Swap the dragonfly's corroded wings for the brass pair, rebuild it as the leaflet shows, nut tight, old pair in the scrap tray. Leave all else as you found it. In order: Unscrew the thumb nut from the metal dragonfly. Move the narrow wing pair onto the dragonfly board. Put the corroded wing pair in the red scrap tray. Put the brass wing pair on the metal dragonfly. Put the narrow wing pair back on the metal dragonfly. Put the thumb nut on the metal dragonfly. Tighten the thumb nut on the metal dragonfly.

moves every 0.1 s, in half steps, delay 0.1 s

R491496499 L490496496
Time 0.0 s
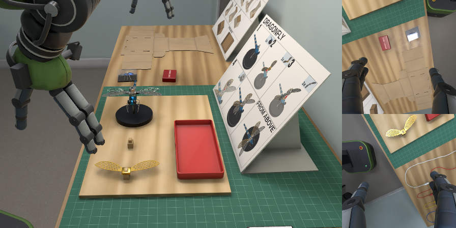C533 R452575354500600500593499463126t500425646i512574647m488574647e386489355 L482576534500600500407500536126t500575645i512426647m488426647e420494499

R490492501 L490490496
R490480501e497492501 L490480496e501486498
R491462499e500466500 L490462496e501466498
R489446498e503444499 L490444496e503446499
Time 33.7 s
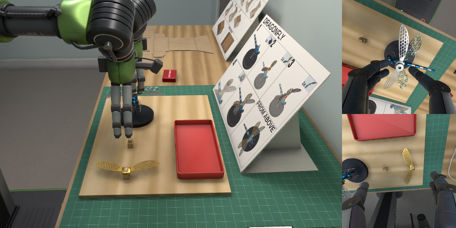C533 R474594399500600500503500400126t500425646i512574647m488574647e389531394 L473603447499600500476500597040t500529646i512472646m488472647e412515476

L495498504498610499500
L498498503498608499500
L497498505498606499500
L498498503499604497500
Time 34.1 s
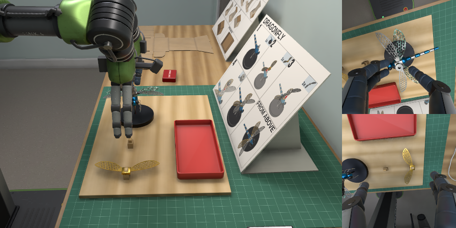C533 R474594399500600500503500400126t500425646i512574647m488574647e389531394 L472603448498600500539501592040t500529646i512472646m488472647e401522481

L496498502499602497500
L496498502499598497500
L496498502498596499500
L498500503498592499500
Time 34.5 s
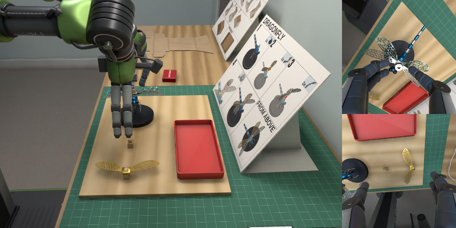C533 R474594399500600500503500400126t500425646i512574647m488574647e389531394 L472603448499600500584501555040t500529646i512472646m488472647e392527488

L499500502498590499500
L499500502498586499500
L499498502498582499500
L499498502498578499500
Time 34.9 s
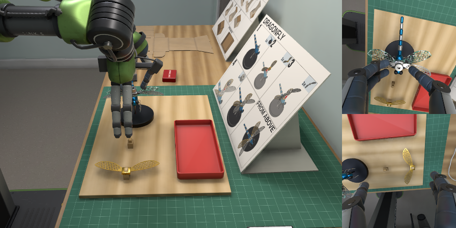C533 R474594399500600500503500400126t500425646i512574647m488574647e389531394 L472603448498600500600502505040t500529646i512472646m488472647e386530494

L501498503498564499500
L502498501
hold
L500500500498504499500
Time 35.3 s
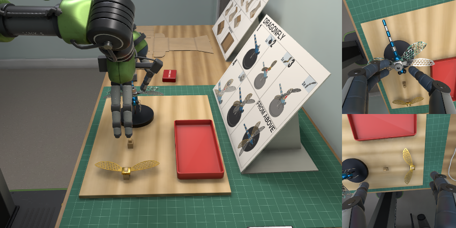C533 R474594399500600500503500400126t500425646i512574647m488574647e389531394 L473603448499600500596501472040t500529646i512472646m488472647e384531497

L500500500
hold
L497498501500500500500
hold
Lt500495500i500504500m500505500
L499502502t500494500i500505500
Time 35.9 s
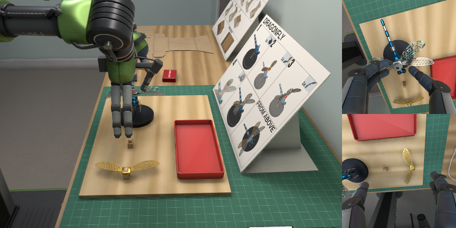C533 R474594399500600500503500400126t500425646i512574647m488574647e389531394 L473603448499600500596501471040t500529646i512472646m488472647e384531497

L499506502m500505500
L500510500t500495500i500505500m500505500
L498510499t500498500i500501500m500501500
Lt500492498i500505499m500506499
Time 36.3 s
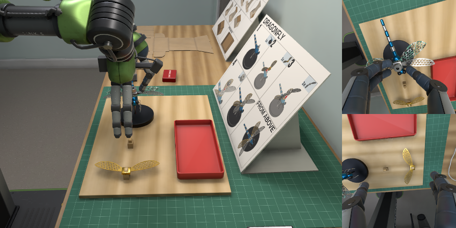C533 R474594399500600500503500400126t500425646i512574647m488574647e389531394 L473604448499600500596501471029t500523646i512477646m488477647e384530496

L497502501t500499500i500502500m500502500
Lt500495498i500503499m500504499
Lt500503501i500500501m500499501
Lm500499500
Lt500503501
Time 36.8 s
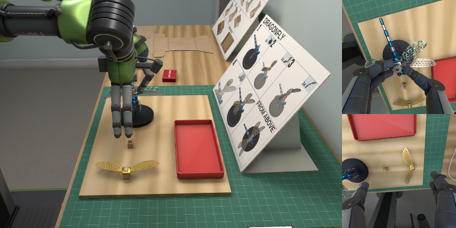C533 R474594399500600500503500400126t500425646i512574647m488574647e389531394 L473605448499600500596501471020t500518645i512480646m488481646e384530496

Lt500492500i500509500m500508500
hold
Lt500493500
hold
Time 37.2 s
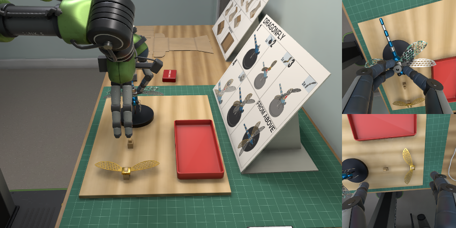C533 R474594399500600500503500400126t500425646i512574647m488574647e389531394 L473605448499600500596501471013t500515646i512485647m488485647e384530496

Lt500497500i500506499m500505499
Lt500495499i500508498m500507498
Lt500494498i500510497m500509497
Lt500493497i500511496m500509497
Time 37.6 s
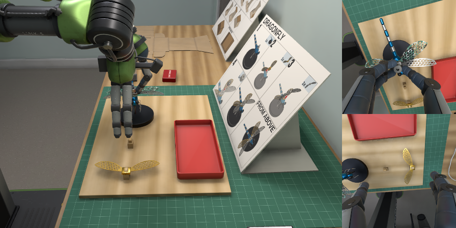C533 R474594399500600500503500400126t500425646i512574647m488574647e389531394 L473605448499600500596501471010t500514646i512487647m488487647e384530496

Lt500492497m500509497
Lt500491496i500511495m500509497
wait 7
L500498500500486500500
L502498501500472500500
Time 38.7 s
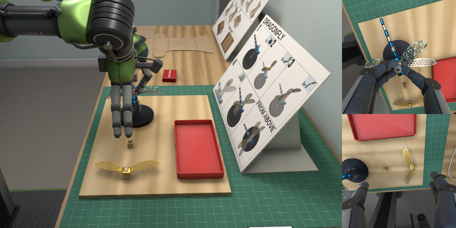C533 R474594399500600500503500400126t500425646i512574647m488574647e389531394 L473605448499600500596501471008t500513646i512488647m488489647e384530496

L502498501500462500500
L502498501498458499500
L499498502500458500500t500499500i500500499m500501499
L500498500501456498500t500498500m500502498
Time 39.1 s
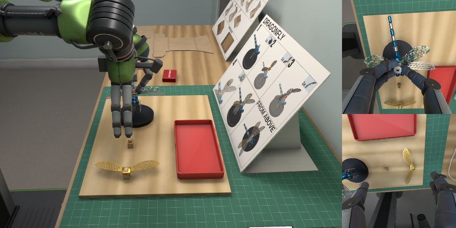C533 R474594399500600500503500400126t500425646i512574647m488574647e389531394 L473605448499600500600501492008t500513646i512489646m488488647e385530495

L498498499501456498500t500497500i500499500m500504497
L499498497499456497500t500496499m500507496
L498498496498456499500t500496498i500501501m500510495
L497496498498454499500m500513495
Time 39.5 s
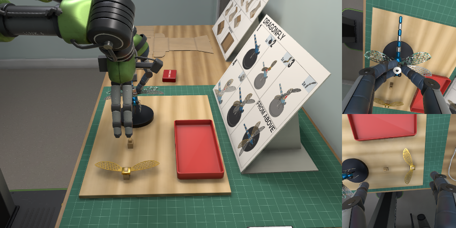C533 R474594399500600500503500400126t500425646i512574647m488574647e389531394 L473605448499600500599501516009t500513646i512489646m488485647e386530493

L498498499500454500500
L498498499500454500500
L499498497500454500500
L498498499498454499500
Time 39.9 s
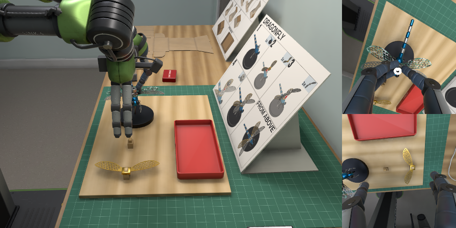C533 R474594399500600500503500400126t500425646i512574647m488574647e389531394 L473605448499600499591501541008t500513646i512492646m488485647e389529491

L499498502500454500500t500499500i500496501m500505500
L499498502500454500500t500498499i500492501m500509499
L499498502500454500500t500497499i500490501m500513498
L499498502500454500500t500496499i500491501m500516496
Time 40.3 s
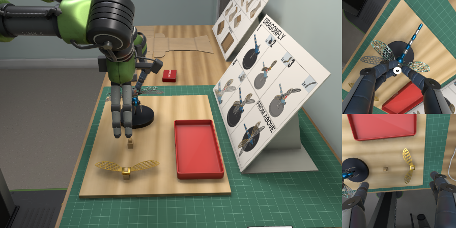C533 R474594399500600500503500400126t500425646i512574647m488574647e389531394 L473605448499600499577501563011t500514646i512488647m488484649e392527488

L498498503500454500500t500495499i500499500m500517494
L498498503500454500500t500494498i500505499
L497498505500452500500t500493497
L497498505500452500500
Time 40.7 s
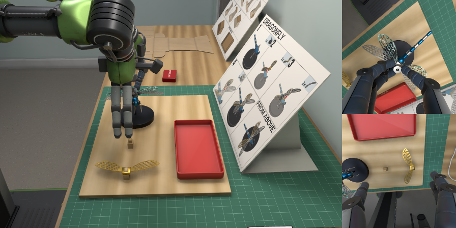C533 R474594399500600500503500400126t500425646i512574647m488574647e389531394 L473605448500600498558501581010t500513646i512485647m488487649e395525485

L497498505502452501500t500493497i500503500
L497498505502454501500i500504500
L497498505502454501500i500506499
L497498505500454500500
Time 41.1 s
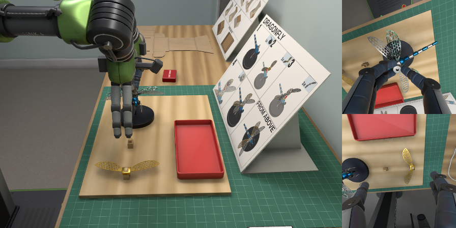C533 R474594399500600500503500400126t500425646i512574647m488574647e389531394 L473605448500600499534501594008t500512645i512487647m488487649e400523482

L497498505500452500500
L497498505500452500500t500500501i500501499
L499498506500452500500t500500501i500502498
L497498505500452500500t500499500i500503498
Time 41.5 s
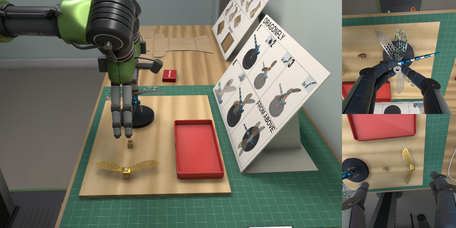C533 R474594399500600500503500400126t500425646i512574647m488574647e389531394 L473605448501600498508502600009t500514646i512488647m488488648e404521480

L497498505502452501500t500497498
L497498505502452501500t500494496i500503499
L497498505502452501500t500492495
L497498505500452500500
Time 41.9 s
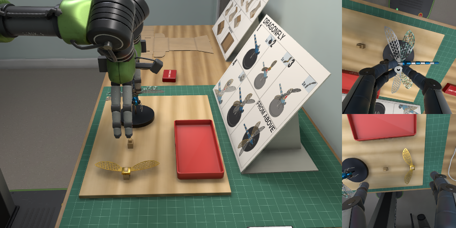C533 R474594399500600500503500400126t500425646i512574647m488574647e389531394 L473605448501600499481501598009t500515646i512489646m488489648e408518478

L497498505500452500500
L497498505500452500500
L497498505500452500500t500498501i500500501
L496496507500452500500t500496501
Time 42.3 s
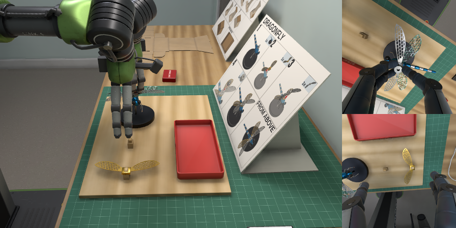C533 R474594399500600500503500400126t500425646i512574647m488574647e389531394 L473605448502600499455502589010t500514645i512489646m488487649e412515477

L496496507501452503500t500494501
L496498507501452503500t500490499i500500501
L494498506501452503500t500489498
L495498504500452500500t500489496i500503499
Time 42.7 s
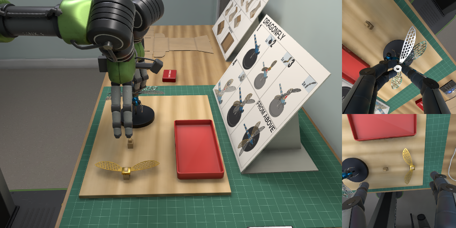C533 R474594399500600500503500400126t500425646i512574647m488574647e389531394 L473604448501600499432501574008t500513648i512487648m488490648e416513477

L495498504500452500500
L496498502500452500500
L496498502500452500500
L496500502500452500500
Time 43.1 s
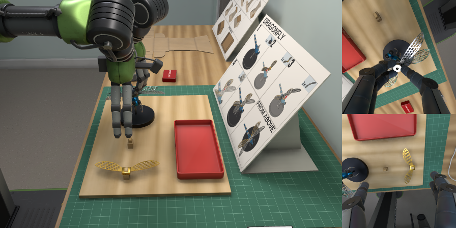C533 R474594399500600500503500400126t500425646i512574647m488574647e389531394 L472604448501600500415501552007t500512647i512486648m488490648e418512478

L496500502500452500500
L496500502500454500500
L498498503500468500500
hold
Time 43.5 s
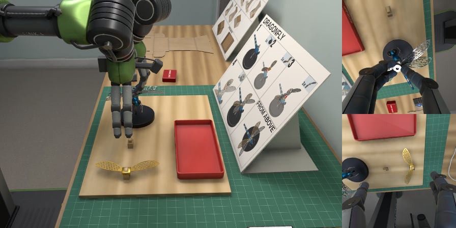C533 R474594399500600500503500400126t500425646i512574647m488574647e389531394 L472604448501600501404501528007t500512647i512486648m488490648e418512479

Lt500501498i500504498
L498500503498498499500t500502496i500507496
Lt500502495i500509495
Lt500498494i500509495
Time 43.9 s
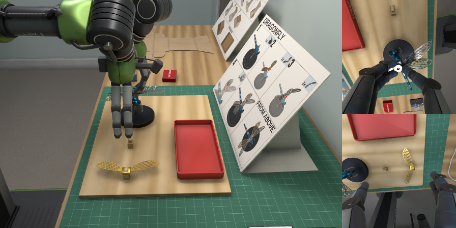C533 R474594399500600500503500400126t500425646i512574647m488574647e389531394 L473605448502600500403501523008t500515645i512488646m488492647e418512480

Lt500495496i500508496
Lt500491499i500507498
L492496502500498500500
L494496501499486502500
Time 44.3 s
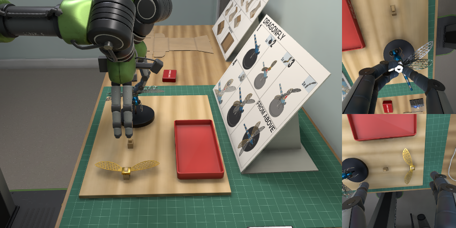C533 R474594399500600500503500400126t500425646i512574647m488574647e389531394 L473605448502600500403502523007t500515643i512489646m488493646e418513480

L494498501499472502500i500500501
L494498501499460502500i500501501m500509496
L494498501500454500500i500503500
L494498501500452500500i500505499
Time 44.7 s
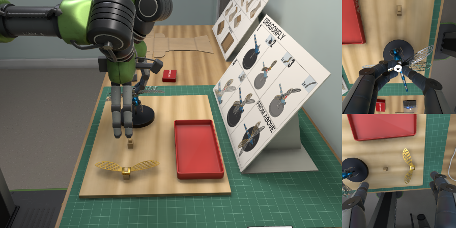C533 R474594399500600500503500400126t500425646i512574647m488574647e389531394 L473604448501600500400501506007t500514644i512487648m488492647e418513481

L494498501500452500500i500507498m500510496
L494498501500454500500i500508497
L496498502500454500500
L496498502500454500500
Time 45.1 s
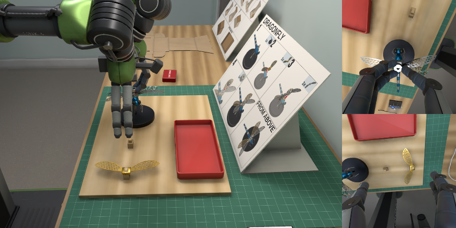C533 R474594399500600500503500400126t500425646i512574647m488574647e389531394 L472604448501600501402501479007t500514644i512487648m488492647e416516484

L494496501498454499500
L494496501498454499500
L494496501498452499500
L497496501500452500500
